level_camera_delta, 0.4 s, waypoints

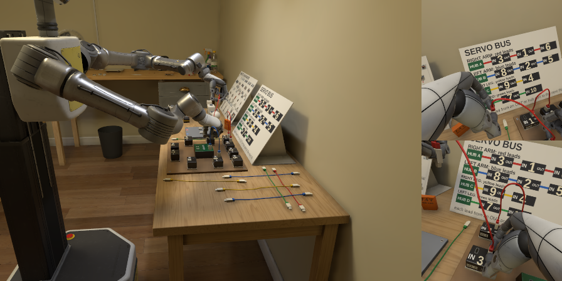R 12 473 1328, -4 92 39, 100 2 5, 1, tips 18 39 122, 20 63 123, 7 49 68, -11 47 60. L 45 331 1463, 6 91 -40, -98 -2 -18, 0, tips 18 -39 122, 19 -63 123, 7 -48 68, -11 -47 60. Base. Camera 1285, 0 35 94, 100 -1 0

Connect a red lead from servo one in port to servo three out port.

R502474482500500500501t500498500i500499500m500499501r500500500 L502501495t503474486i505523486m500500500r500500500 B500500500
